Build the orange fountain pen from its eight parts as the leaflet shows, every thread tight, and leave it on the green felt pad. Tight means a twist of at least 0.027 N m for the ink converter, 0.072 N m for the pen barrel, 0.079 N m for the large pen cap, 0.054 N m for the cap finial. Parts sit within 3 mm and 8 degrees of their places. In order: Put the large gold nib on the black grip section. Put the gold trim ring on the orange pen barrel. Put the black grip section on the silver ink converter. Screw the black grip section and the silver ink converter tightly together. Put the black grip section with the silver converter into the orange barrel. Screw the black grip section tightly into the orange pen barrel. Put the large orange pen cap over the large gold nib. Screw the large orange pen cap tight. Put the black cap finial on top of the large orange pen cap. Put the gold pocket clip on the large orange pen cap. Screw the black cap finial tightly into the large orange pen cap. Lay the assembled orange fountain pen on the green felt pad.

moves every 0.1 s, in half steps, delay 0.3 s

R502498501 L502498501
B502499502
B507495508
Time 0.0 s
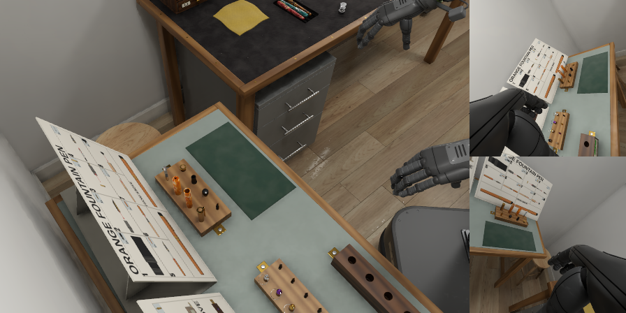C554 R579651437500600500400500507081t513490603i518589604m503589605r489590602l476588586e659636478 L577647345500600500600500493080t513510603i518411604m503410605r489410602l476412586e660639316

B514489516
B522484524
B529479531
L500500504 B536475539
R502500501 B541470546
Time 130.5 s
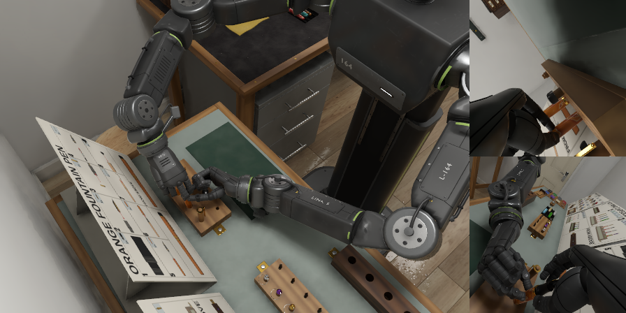C554 R468700374510599502557497418022t512522604i519556605m506557605r492534555l482532550e474647459 L472711376410514459541500409000t513469604i513453606m505463562r492466556l482467550e581678336

Rt500503500i500497500m500496500 Li502509497
R500500500502502501500t500504500i500496500m500495500
R500500500502504501500t500504500m500495500
Rt500504500i500496500m500495500 Li501510497
R500498500500504500500t500504500i500496500m500495500 L497500494
R500498500500512500500t500499500i500496500
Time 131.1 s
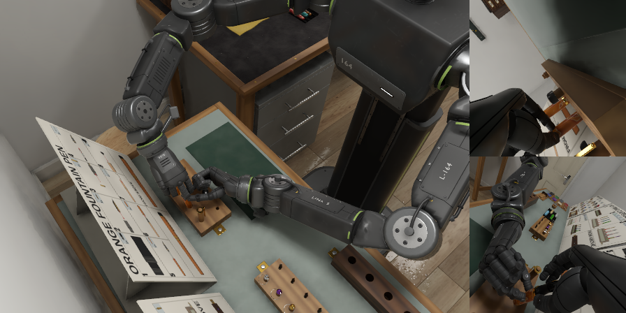C554 R468700374510599502558496418017t512524604i519554605m506554605r492534555l482532550e474647459 L472711376410514459541500409000t513468604i514452606m505463562r492466556l482467550e581678336

R500500500506548501500t500502499i500500499m500499499
R500502500510588503500t501507498i500499499m499498498r500501499l500501499e489460551
R503500499511618504500t501509497i500499499m499498498r500500497l501500498
R504498500511630504500t501509497i499497499m500496498e494416535
R505498499510632503500t501509497i499495498r500500498l501500498
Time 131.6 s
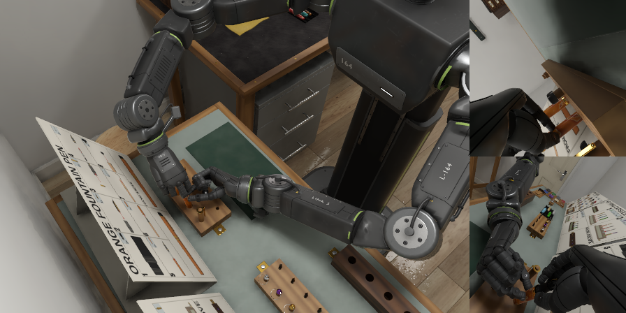C554 R468700374510599503551498414010t512526604i519549605m506549605r492534555l482532550e474647460 L472711376410514459541500409000t513469604i513453606m505463562r492466556l482467550e581678336

R504498498509632500500t502509497i499493498m500496498r500500498l500500498e504426484 Lt500494499
R504498498510634503500t502509497r500500498 Li501508497
R502498497511640504500t502510497m500496499r500500498l500500498
R501498498512644507500i498493498m500495499r500500498e517480418 Lt501493498i501508496
R501498498514648508500i498492497r500500498l500501498e527478396
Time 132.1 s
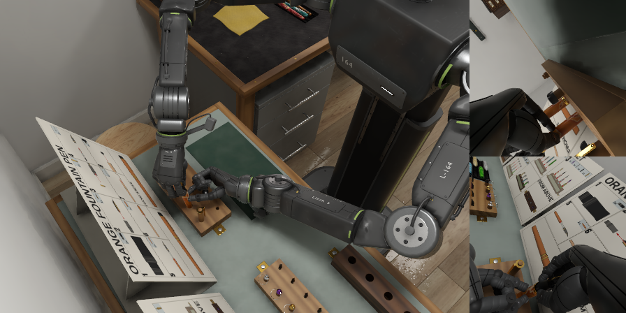C554 R468700375510599505472508404006t512530603i520550604m505548604r492534552l483533547e473633466 L472711376410514459541500409000t513469605i514454606m505463562r492466556l482467550e581678336

R501500498515648506500r499500498e544456373 Li501507497
R501500498517648507500t503511497e566440356 Lt501493498
R501498498515624506500t501506498i499497499m500498499r500501500e568444373
R500498500510584506500t500501500i500501501m500501501r501500501l500499501
R500498500502518504500t500500499i500502501m500502501 Li501507498
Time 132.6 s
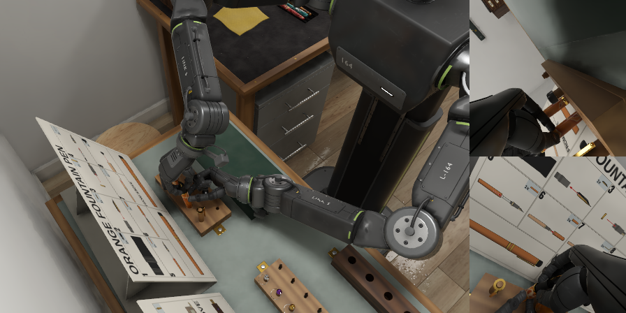C554 R468700374512599503406512468005t512530603i520549605m505546604r492534549l482534544e476627451 L472711376410514459541500409000t512469605i514454605m505463562r492466556l482467550e581678336

R499498502496448500500t501499500i500502500m500503500e490482529 Lt501493498
R499500502490396497500t501499500i500503500m500503500e464496579 Li501507498
R501500503489366496500t501498500i500504500m500504500
R502500501486354497500t501495500i500504500m500507500r499500502l500500501e447534622
R502498501484350496500t501495500i500503500r499499502l500500503
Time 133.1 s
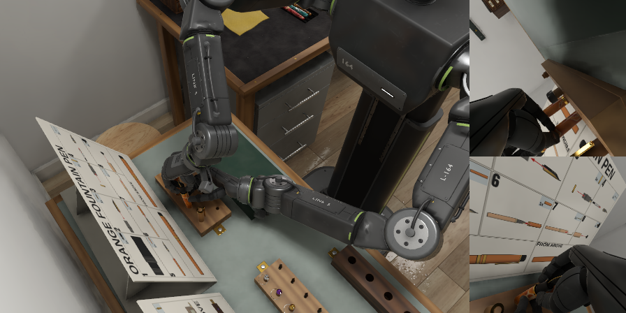C554 R468700374510599502401510512009t511528604i519550605m505548604r493534549l482533545e484619438 L472711376410514459541501409000t513469605i513453605m505463562r492466556l482467550e581678336

R502498501484354496500i500502500m500505501r499501504 Lt501493498
R501498503484362496500r500501503
R498498499481368496500r500501503l500500501e482562559
R497498498481372496500i500501500l500500501e484604544
R495496497481370496500t500502501i500499500m500498500r500500502l500500502 Lt501494498
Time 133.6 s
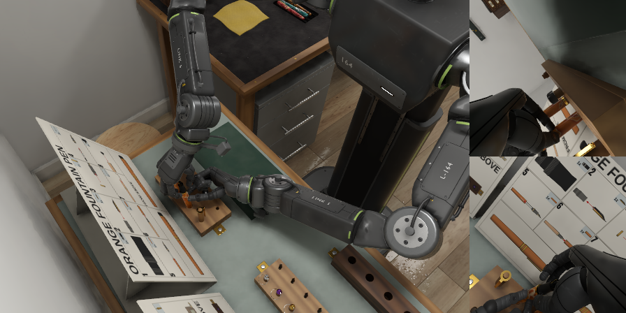C554 R469700374511599505433511427021t512523604i519555605m505556604r492533552l482533547e475623458 L472711376410514459541500409000t512468605i513453605m505463562r492466556l482467550e581677336

R496498500482364495500t500504501i500496500m500495500
R497498501481362494500
R503498499483394493500t500506500i500496500m500495500 Lt502495498
Rt500506500i500496500m500495500 Li501508498
R504498500493476496500i500496500
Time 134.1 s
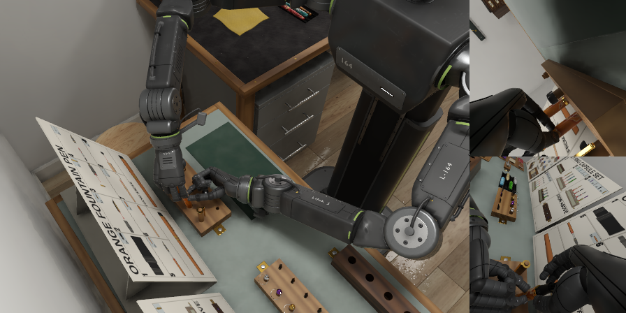C554 R468700374508599506514505401019t512523605i519555605m505555605r492534555l482533550e473639465 L472711376410514459541500409000t512468604i513452605m505463562r492466556l482467550e581678336

R503500499498500499500t501504498i500499499m500499499
R500500500504542500500t501509497i500498499m500498498r500500498l501500499
R500502500511584501500t502514495i499496498m500495497l501500498
R500500500512614502500t501513495r500500497e488434553 Li501507497
R503498499511626504500t501513496i499493498m500494498l501500498
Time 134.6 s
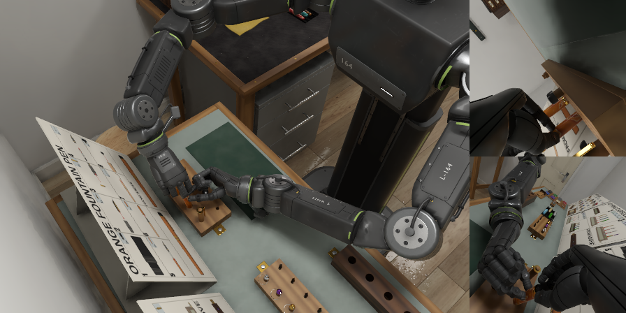C554 R468700374510599502556496417009t512528605i520549605m505549606r492534556l482533550e474647459 L472711376410514459541500409000t513469604i513453606m505463562r492466556l482467550e581678336

R503498499510628503500r500500498l501500498
R504498500508628502500t501512496r500500498e502444497 Lt501493498
R503498499508630502500r500500498l500500498 Li501506498
R501498498510636503500 L494498494
R501500498513642505500t503513495i498492497m499493497r500500498l500500498e514486427
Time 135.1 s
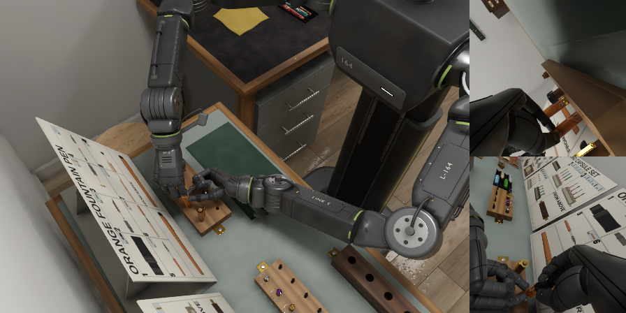C554 R468700374509599505492506400005t512531604i520550605m505548604r492534552l483533547e473635466 L472711376410514459541500409000t513469604i514454605m505463562r492466556l482467550e581678336

R501500498513646505500e522478400
R502500497515648506500e538456377
R501500498517648507500r500501498l500501499e558438358
R500500500517632507500t502508498i499495499m500497499r500500499e568438364 L496500495t500493498
R500498500513596505500t500502500i500499500m501500500r500500501l500500501 Li500506499
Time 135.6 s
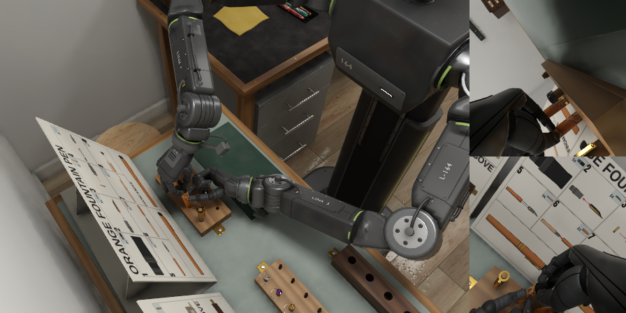C554 R468700375512599503417512445005t511531604i520549605m505547604r492534550l483533545e474630458 L472711376410514459541500409000t513469604i514454605m505463562r492466556l482467550e581678336

R498498499505540503500t500499500i500501500m500501500l500499501e534468448
R498498499497468501500i500502500m500502500r500500501 L493498496i501506498
R500500500492410498500t501499500i500503500m500503500 Lt501494499
R501500503488372498500t501499499i500504500m500503500e453510602
R502500504486358497500t502495499i500506500m500507500r500500501l500500501
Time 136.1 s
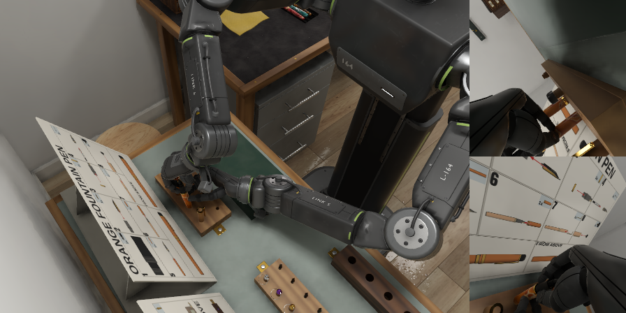C554 R468700374511599502402510519007t510529605i520549605m505548604r492534550l482533545e484620437 L472711376410514459541501409000t512468604i513453606m505463562r492466556l482467550e581678336

R503498502484352496500t502493499i500504500m500508500r500500503
R502498501484352496500t501495501m500506501l500501503e464544608
R502498501484358496500m500502501r500500503l500500503 Lt501495498
R497498501483366497500l500500503
R497496498481370496500i500501500r500500502e483592550 Li501507498
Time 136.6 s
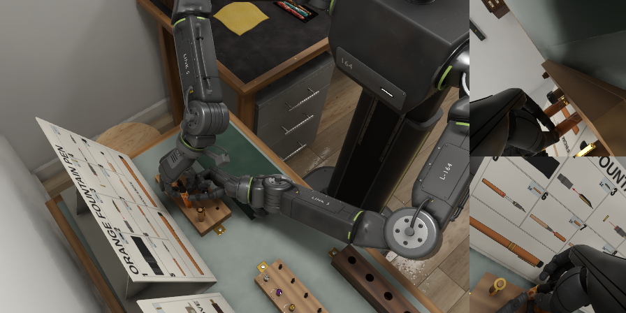C554 R468701374511599504416511447018t512524604i520555605m505555604r492534551l482533545e477620453 L472711376410514459541500409000t513467605i513452606m505463562r492466556l482467550e581678336

R495498497481372496500l500500502e489618531 Lt501496499e499502502
R496498500481366494500
R497498501481360494500r500500501
R502498501482380492500 Li501507498
R505498499486422492500
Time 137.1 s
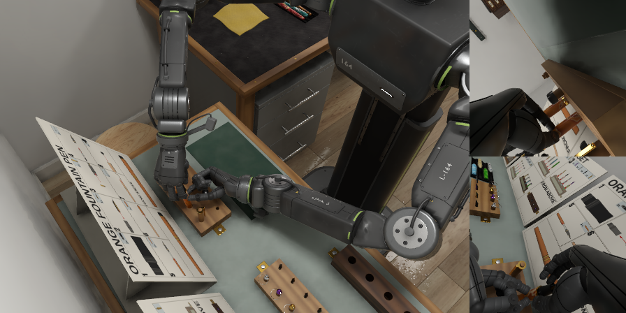C554 R469700374509599506491506401022t512522605i520556605m505557605r492534555l482533549e473633465 L472711376410514459541500409000t513467604i513452606m505463562r492466556l482467550e581678336

R505500499491460495500 Lt500496499
hold
hold
hold
L497498494
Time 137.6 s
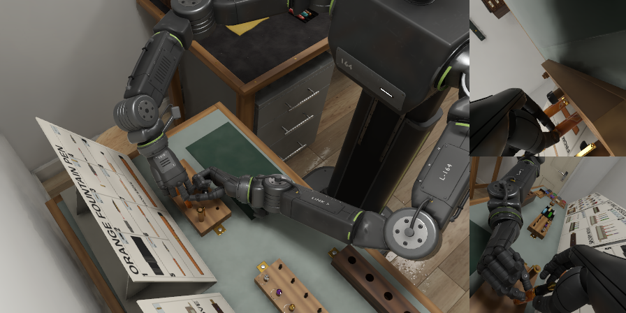C554 R468700374510599503556497418023t512522605i520557605m505557605r492534555l482533550e474647459 L472711376410514459541500409000t513468604i513453606m505463562r492466556l482467550e581678336

hold
R500498500 L495498493
Li501507497
Rt500502499i500501500 Lt501496499
R500500500500502500500t500507499i500496500m501495500
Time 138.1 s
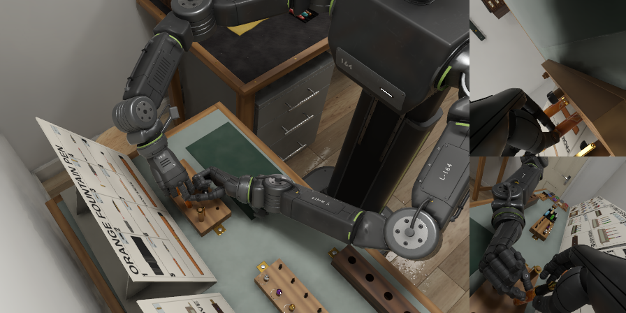C554 R468700374510599502558496419023t512522605i520557605m505557605r492534555l482533550e474648459 L472711376410514459541500409000t512468605i513453606m505463562r492466556l482467550e581678336

R499500502t500506500
R499500502502504501500m500495500 L496498495i501507498
R499500502502504501500t500503500i500496500m500495500
Rt500504500i500496500m500496500
R500498500500504500500i500496500m500497500 L494500494
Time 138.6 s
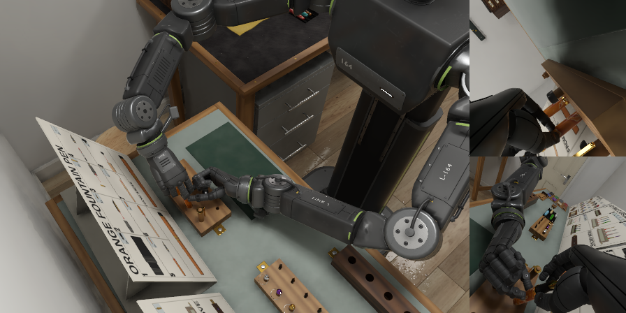C554 R468700374510599502558496418014t512527604i520554605m506553605r492534555l482533550e474648459 L472711376410514459541500409000t513468605i514453605m505463562r492466556l482467550e581678336

R500498500503532499500t500502499i499500500 Lt500497498i501507498
R500500500508572502500t501507497i499499499m500496498r500500499l500500499e490466545
R500500500512608502500t501511496i499497499m500495497r500500497l501500498 L496498495
R502500501512624502500t501511496i499495498m499494497
R504498500510628503500t501512496i499493498m499494497l501500498 Lt501495499i501506498r500500499
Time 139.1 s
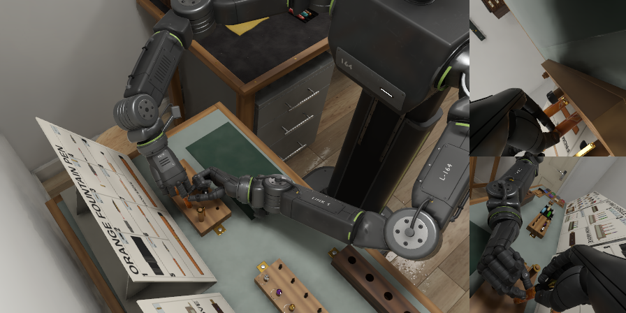C554 R468700374510599503550497414009t512529605i520550605m505550606r492534555l482533550e474647460 L472711376410514459541500409000t513469604i513453605m505463562r492466556l482467550e581678336

R505498499510626503500r500500498l501500498 L495498493t501493498i501507497m500500498r500500498l500500498
R504498498510628503500m500496498r500500498 Lm500500497
R502498497510634503500i499493497r500500498l500500498 Li501506498r500500498
R501498498511640504500r499500498l500500498 Lm500500498r500500498l501499498
R499498497513646505500e518486411 Lr500499498
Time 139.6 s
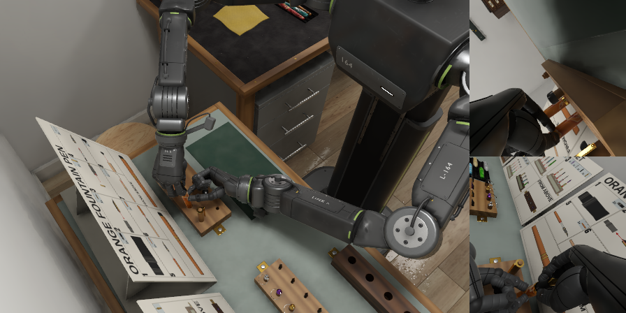C554 R468700375510599505472507404005t512532604i520551605m505547604r492534552l483533547e473634467 L472711376410514459541500409000t513469604i514454605m505463561r492466554l482467549e581678337

R501498498515648506500r500500498l500500498e532470387 Li501507498m500500499
R501500498517648507500e552444364
R501498498517642507500t502509497i499495499m500497499e567434358
R498498499513608505500t501503499i500499500m500499500r499500500l500500501e561446385
R498496499509560505500t500499500i500501500m500501500r499500501 L494500494
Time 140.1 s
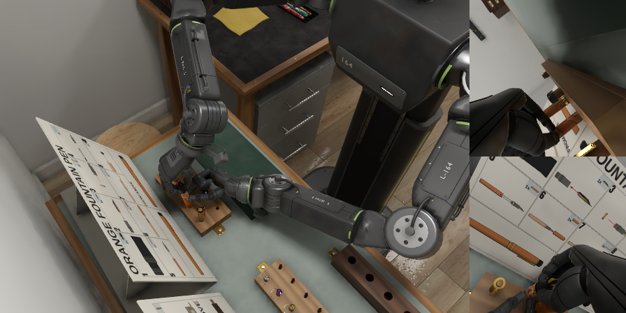C554 R468700375513599502407513466005t511531604i520550604m505547604r492534549l482533545e475629455 L472711376410514459541500409000t513468604i514454605m505463559r492466552l482466547e581678336

R497498501501488503500i500502500m500502500e511472493 Lt500495499
R497500501494426499500t501499500i500503500m500503500r500500501 Lm500500499
R499500502488380498500t501499499i500503500m500503500e457506595
R499500502486360497500t501496499i500505500m500506500r500500501l500500501
R502500501484352496500t501495500m500506501r500500502l500500502 Lr500500499
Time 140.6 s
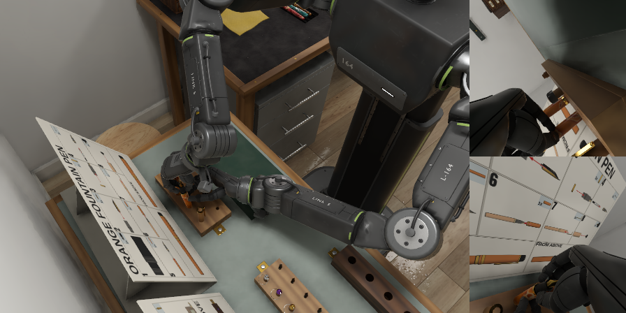C554 R468700374511599502401510513009t510528604i520551604m505548604r491534550l482533545e484620437 L472711376410514459541501409000t513468604i514454605m505463559r492465552l482466547e581678336

R502498501483350497500t501495501i500502501m500505501l500500503 Lm500500499l500500499
R502498501483356497500i500501501m500503501r500500502l500500503e471544592
R500498500483364497500r500500502 Lm500500498r500499498l500500499
R498498499483370497500e482580552 Ll500500499
R494498499481374496500r500500502l501500501
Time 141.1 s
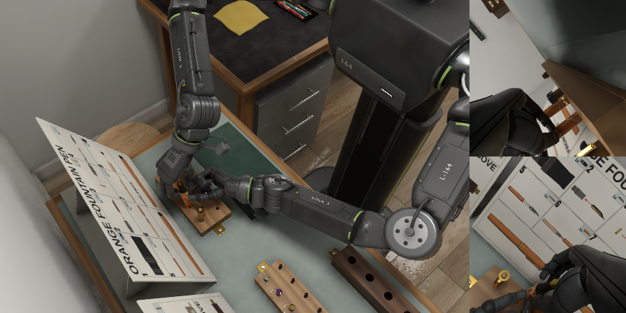C554 R468701374511599505431511428021t512522604i520556605m505555605r491533552l482533548e476621456 L472711376410514459541500409000t512468604i514454605m505463557r492466551l482466546e581678336

R497498498482372495500t500505500i500495500m500497500r500500502 Lm500500499l500500499
R497496498481366494500t500506500i500494500m500495500 Lm500500499r500500499
R501498498482372492500i500494500 L497498494
R503498499483408493500t500505500i499495500m500495500 Lm500500499l500499499
Rt500501500i499498500m501500500 L495498493
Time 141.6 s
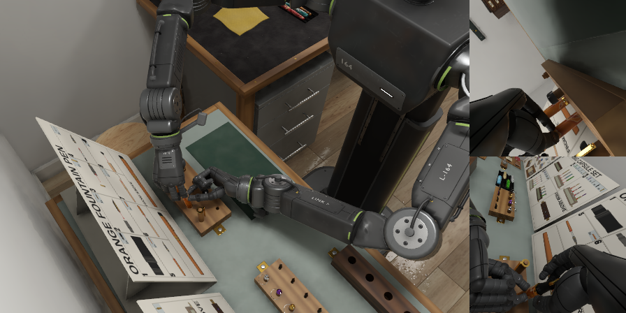C554 R468701375509599505511505401018t512524605i520554606m505555605r491533555l482533550e473635465 L472711376410514459541500409000t512468604i514454605m505463556r492465549l482466545e581678336

R503498499497482498500t501506498i499496499m500498499
R502498501502512501500t501511496i499494498m500496498r500500498l500500498
R500500500508554502500t501509497m500496498 L496498495i501506498
R500500500510596503500t501506498i499496498m500497499r500500497e488448553
R502498501511620504500t501506498i499495498m500497499l500500498 Le495494501
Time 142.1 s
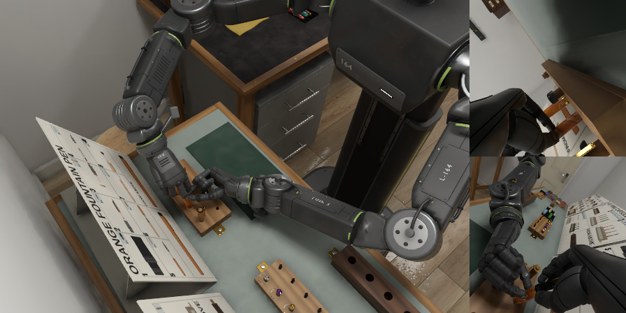C554 R468700374510599502556496417008t513529604i520549606m505550605r491533555l483533550e474646459 L472711376410514459541500409000t512468604i514454605m505463555r492465549l482465544e581678336

R502498501510628503500t501508498i499494498m500496499r500500498 L494500494t501496498
R503498502509626500500t501510497i499493498r500500498l501501498e502416504 Lt501496499
R503498499509626500500t501512496m500496498r500500498l501501498e505446487 Ll500501501
R503498499511630501500t501513495i498492497m499495497r500500498 Lt500495499i501507498
R501500498511638504500t502512496m499494497r500501498l500500498 Lm500500501
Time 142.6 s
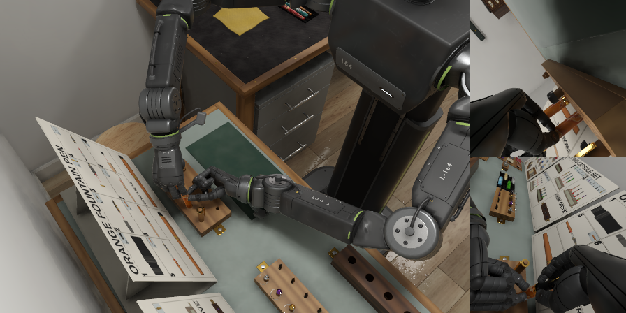C554 R468700375509599505495505400006t513530604i520549605m505549604r492533552l482533547e473636466 L472711376410514459541500409000t513468604i514454605m505463555r492465549l482465544e581678336

R499498497513644505500t502511496r500501498e516486419 Lt501495498r500500501
R499498497514648508500e526480398
R501498498517648507500e544460373 Lt501497499i501505498
R501500498517648507500r500501499e565444358 Lt501499499i501504498
R501498498515622506500t501505498i499497499m500498499e567448375
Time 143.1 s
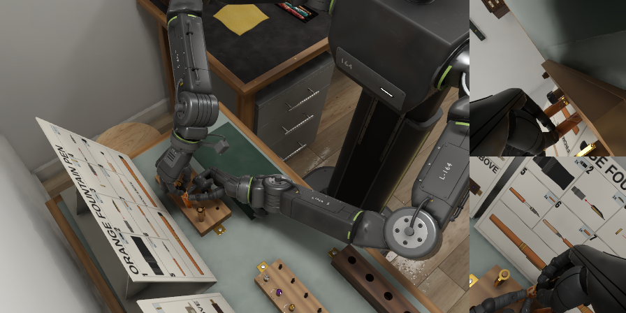C554 R468700375513599503420512442005t512531604i520549605m505549604r492534549l482534544e474628460 L472711376410514459541500409000t512467604i514454605m505463555r492465549l482466545e581678336

R500496500510584506500t500501500i500501500m500501500r500500501 Lt501496499i501507498
R500496500503518502500t500499500m500502500r500499501 Lm500500501
R499498502496448500500t500499500i500502500m500502500e490482529 Lr500500501l501500501
R501500503490394497500t500499500i500502500m500503500e462496579 Lm500500502r500501502
R501500503486364497500t500498500i500504500m500504500e448518611 Ll501500502
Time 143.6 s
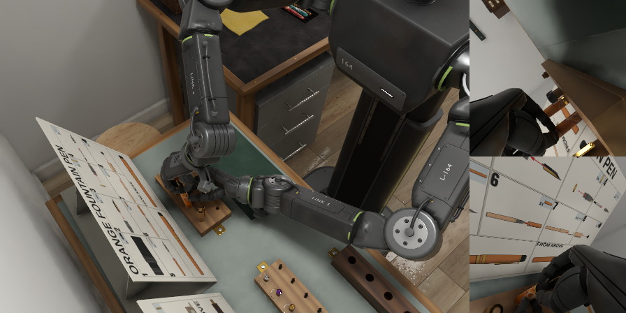C554 R468700374511599502402511519008t511529604i520549605m505550604r492535548l482533544e483620438 L472711376410514459541501409000t513467603i514453605m505463556r492465550l482466545e581678336

R503500502484354496500t501495500i500506500m500504501r500500502l500500501e446538623 Ll500500501
R502500501483350497500t501494500m500503501r500499502l500499504
R501498503483354497500t501496500m500502501r500500505 Lm500500499r500500499
R501498503483362497500 Lr500499499l500500499
R498496499480370498500m501501500 Lm500500498r500499498
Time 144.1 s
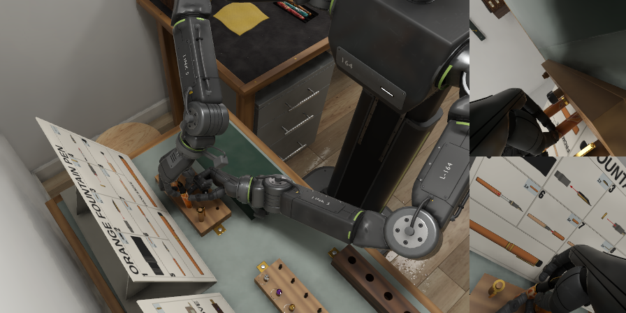C554 R468701374512599504414512451017t512525604i520555605m505554605r492534550l482533544e478620450 L472711376410514459541500409000t513467604i514454605m505463558r492466552l482466547e581677336

R498496496480374498500r500500502l500500501e485596542 Ll500500498
R496496495481372496500l500500502 Li501505498m500500498
R496498500482366495500 Lt500497499m500500499
R497498501481360494500
R503498499482388492500 Lt501496499i501506498
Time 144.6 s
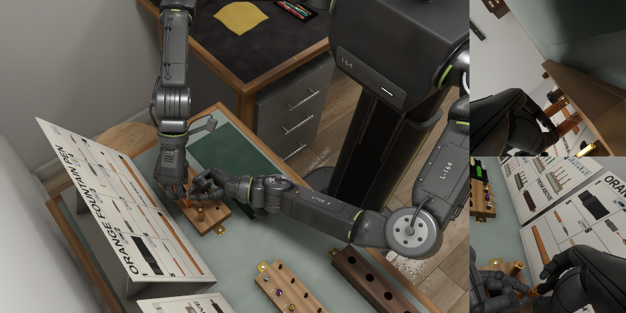C554 R468701374510599505486507401021t512522604i520556605m506556605r492534554l482532548e473629464 L472711376410514459541500409000t513467604i514454605m506463556r492465550l482466545e581677336

R505498499485430494500
Lm500500501
Ll500500501
hold
hold
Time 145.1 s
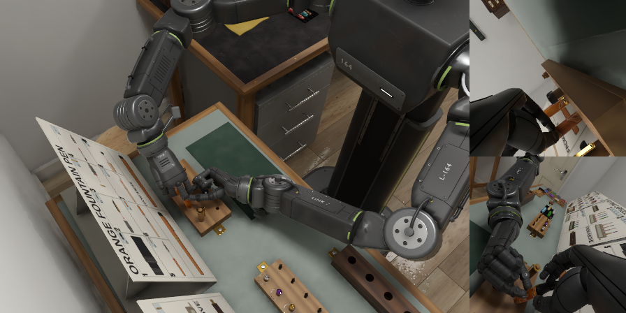C554 R468700374510599503556497417022t512522604i520556605m506556605r492534555l482532550e474646459 L472711376410514459541500409000t513467604i514454605m506463555r492465550l482466545e581678336

Rt500501500i500499500m500498500
R500500500502502501500t500504500i500495500m500495500
R500500500502504501500
Rt500504500i500495500m500495500
R500500500500504500500t500503500i500495500m500495500
R500500500502512501500t500503500i500496500
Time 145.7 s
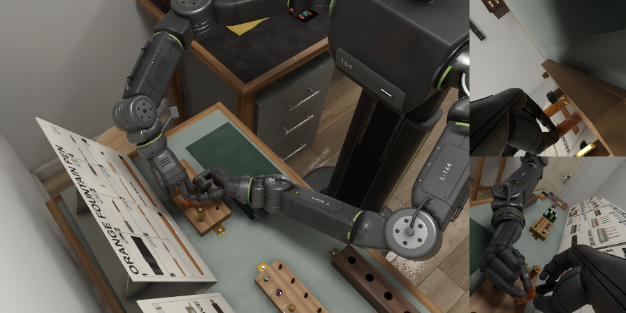C554 R468700374510599502558496418017t513524604i520554605m506553605r492534555l482532550e474647459 L472711376410514459541500409000t513467604i514454605m506463556r492465550l482466545e581678336

R500500500506548501500t500503500m500499500
R500500500511588501500t500501500m499498499 Lm500500499l501500499
R502500501512616502500t500505499i499497499m499496498r500500499e489434551
R503498499510626503500t501509497i499495498m499493497r500500497l500500498
R504498500510626503500t502513495i498493497m500493496l501500498
